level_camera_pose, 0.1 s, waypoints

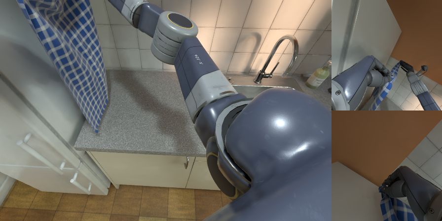R -302 107 796, -87 -4 50, 50 -2 87, 0, tips 16 40 125, 22 53 127, 2 47 126, -12 47 122, -28 49 109. L -341 78 446, 52 37 77, 73 27 -62, 0, tips 15 -40 125, 21 -52 126, 5 -52 126, -12 -47 122, -27 -49 109. Camera 764, 0 77 63, 100 0 0
R425527449413496550550498587000t500500500i500500500m500500500r500500500l500500500 L415520361552537577573527438000t500500500i500500500m500500500r500500500l500500500

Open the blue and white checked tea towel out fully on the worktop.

R424527449t504538479i497477490m503490494l500501500 L415519361552537577573528438000t505462480i498521490m500512493r500499500
